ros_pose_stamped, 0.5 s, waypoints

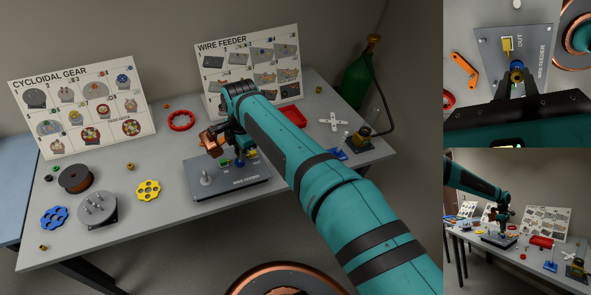R 502 54 102, 0 0 -100, -97 -25 -1, 24. Camera 16 186 734, 64 -10 -76, -22 -97 -6
pose: {position: {x: 0.5025, y: 0.0544, z: 0.1019}, orientation: {x: -0.791, y: 0.612, z: -0.001, w: 0.002}}
gripper: {position: 0.0237}

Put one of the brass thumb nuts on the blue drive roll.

pose: {position: {x: 0.5038, y: 0.0547, z: 0.0963}, orientation: {x: -0.791, y: 0.612, z: -0.001, w: 0.002}}
gripper: {position: 0.0000}
